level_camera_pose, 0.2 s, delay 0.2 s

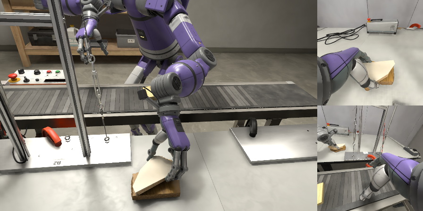R -222 309 773, 33 92 -19, -40 -5 -92, 96, tips 15 -10 124, 24 103 125, 7 103 126, -10 40 66. L 31 446 362, -34 88 -33, -67 2 75, 65, tips 16 -6 125, 23 -86 125, 6 -87 125, -10 -43 55. Camera 472, 3 57 82, 100 -6 0
R444577443533592481460495408096t500500500i500500500m500500500r500500500 L508612340466588467433502575065t500500500i500500500m500500500r500500500

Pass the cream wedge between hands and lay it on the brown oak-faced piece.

Rm500501500 L508614340466588467433502575050t502456490i498524497m500524495
